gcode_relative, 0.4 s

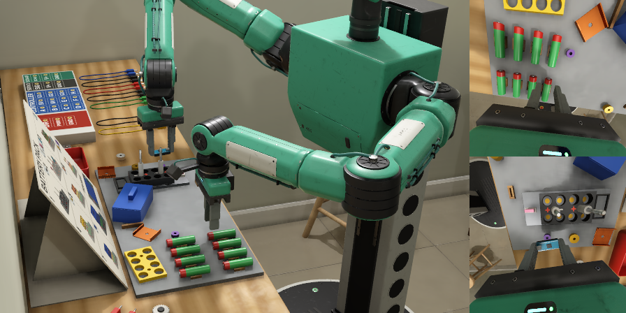R 453 -293 919, 0 0 -100, 98 -18 0, 43. L 532 56 914, 0 0 -100, -30 -95 0, 26. Camera 1294 1138 1767, -53 -71 -46, -81 59 3

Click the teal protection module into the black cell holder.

T1 G91 G1 X20.7 Y-5.8 Z1.2 A0.1 B-0.1 C-15.1 S33.3
